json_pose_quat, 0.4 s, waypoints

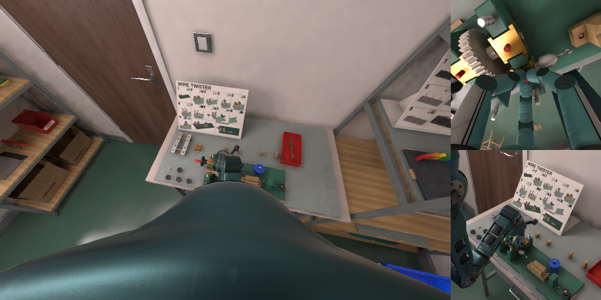R 379 28 109, 0 0 -100, -91 -41 0, 2, tips 0 -8 152, 8 5 152, -9 5 152. Base. Camera 96 4 824, 50 3 -87, 7 -100 0
{"arm": {"position": [0.379, 0.028, 0.109], "rotation": [0.002, -0.841, 0.542, 0.000], "gripper": 0.002, "thumb": [0.000, -0.008, 0.152], "index": [0.008, 0.005, 0.152], "middle": [-0.009, 0.005, 0.152]}, "base": [0.000, 0.000, 0.000]}

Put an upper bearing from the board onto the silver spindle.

{"arm": {"position": [0.379, 0.028, 0.120], "gripper": 0.011, "thumb": [0.000, -0.014, 0.152], "index": [0.013, 0.008, 0.152], "middle": [-0.014, 0.008, 0.152]}}
